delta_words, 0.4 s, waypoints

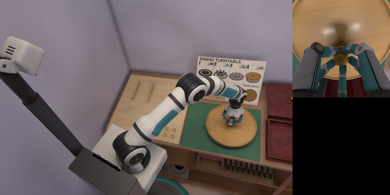R 317 1245 752, 0 100 0, 16 0 -99, 31, tips 0 -25 146, 21 -12 146, 16 17 146, -10 21 145, -24 -2 146. Base. Camera 1352, -13 78 62, 99 17 0

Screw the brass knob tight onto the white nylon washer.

R left 2 up 37 near 7 tipaway 0 open 21t500491500i512500500m504511500r490507501l491492500 B500500500
